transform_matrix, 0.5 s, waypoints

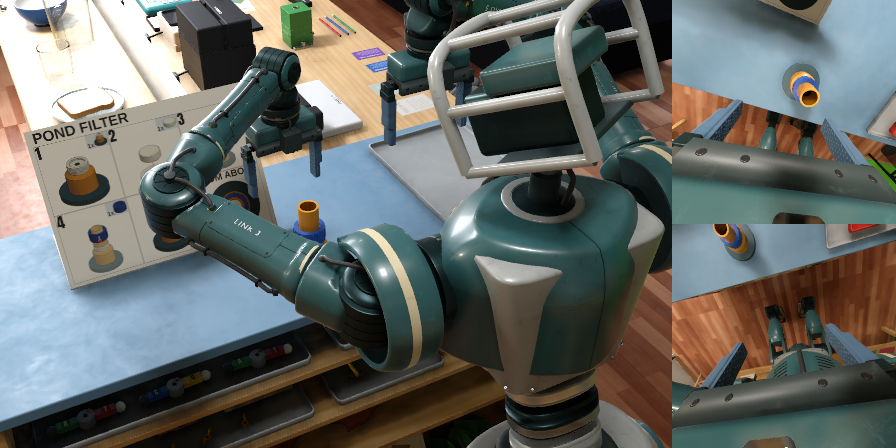R 287 17 389, 0 0 -100, 0 -100 0, 110. L 489 173 225, 0 0 -100, 9 -100 0, 110. Base. Camera -628 575 1002, 73 -33 -60, -42 -91 -3
right matrix: 1.000 0.001 0.000 0.287 0.001 -1.000 0.000 0.017 0.000 0.000 -1.000 0.389; gripper: 0.110
left matrix: 0.996 0.094 0.005 0.489 0.094 -0.996 0.003 0.173 0.005 -0.003 -1.000 0.225; gripper: 0.110
base: 0.000 0.000 0.000

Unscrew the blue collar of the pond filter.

left matrix: 1.000 0.018 0.007 0.513 0.018 -1.000 -0.002 0.123 0.007 0.002 -1.000 0.159
